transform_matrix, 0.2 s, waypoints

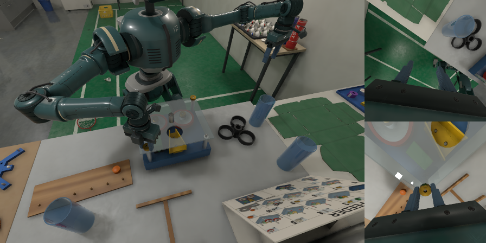R 393 -296 168, 0 0 -100, 84 54 0, 28. L 417 412 292, 0 0 -100, -7 -100 0, 60. Base. Camera 730 -407 693, -50 42 -76, 64 77 1
right matrix: -0.536 0.844 0.003 0.393 0.844 0.536 0.001 -0.296 -0.001 0.003 -1.000 0.168; gripper: 0.028
left matrix: 0.997 -0.072 0.000 0.417 -0.072 -0.997 -0.001 0.412 0.000 0.001 -1.000 0.292; gripper: 0.060
base: 0.000 0.000 0.000

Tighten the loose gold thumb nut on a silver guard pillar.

right matrix: -0.086 0.996 -0.002 0.393 0.996 0.086 0.006 -0.295 0.006 -0.001 -1.000 0.168; gripper: 0.022
